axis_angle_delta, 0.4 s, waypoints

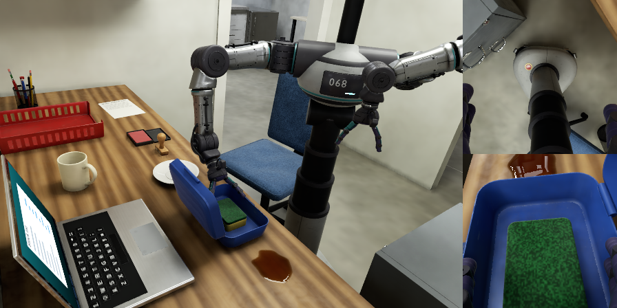R 344 -256 805, 54 54 -64, 70 -71 -1, 83, tips 0 -50 96, 8 49 97, -8 49 97. L 261 52 987, 0 0 -100, 0 -100 0, 83, tips 0 50 96, 8 -49 97, -8 -49 97. Camera 1062 -138 1341, -87 -14 -48, -20 98 7

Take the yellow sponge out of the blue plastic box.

right position: 0.0 0.1 -2.1; gripper: 7.6; thumb: 0.0 0.7 0.0; index: 0.0 -0.7 0.0; middle: 0.0 -0.7 0.0
